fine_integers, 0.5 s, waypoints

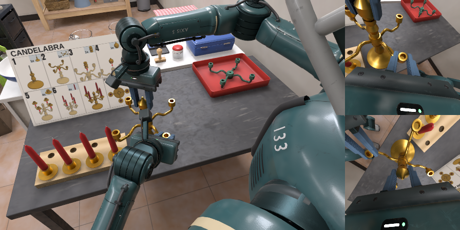R 490 32 219, 0 -1 -100, 89 45 0, 32. L 385 42 162, 38 -72 -57, -88 -47 0, 23. Base. Camera 91 284 635, 52 -48 -71, -70 -72 -3
49030,3201,21861,16439,26763,-87,3154,38519,4196,16180,20824,-12499,10830,2342,0,0,0

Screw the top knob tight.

49031,3199,21855,22250,22187,-88,2669,38523,4206,16174,20828,-12489,10826,99,-1,0,0
